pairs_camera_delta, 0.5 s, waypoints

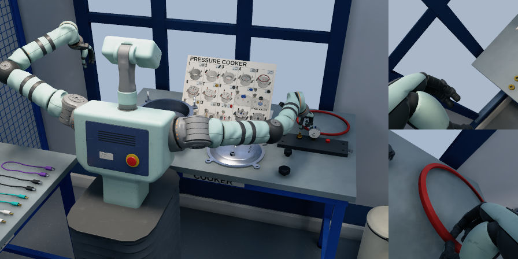R 498 -3 2021, 1 85 52, 84 -29 46, 0, tips 15 29 90, 15 47 92, 5 37 57. L -468 -290 1987, 1 85 52, -29 50 -81, 37, tips 13 -15 105, 20 -64 106, 5 -64 105. Base. Camera 1924, -1 -85 -52

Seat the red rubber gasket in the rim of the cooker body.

R: position x=+16 y=-75 z=-33 grip=+1 thumb thumb_x=+2 thumb_y=+14 thumb_z=-7 index index_x=+3 index_y=-14 index_z=-11 middle middle_x=+0 middle_y=+0 middle_z=-3 | L: position x=+0 y=+0 z=+0 grip=-1 thumb thumb_x=+0 thumb_y=+0 thumb_z=+0 middle middle_x=+0 middle_y=+0 middle_z=+0 | base forward=+0 left=+0 turn_left=+0.0
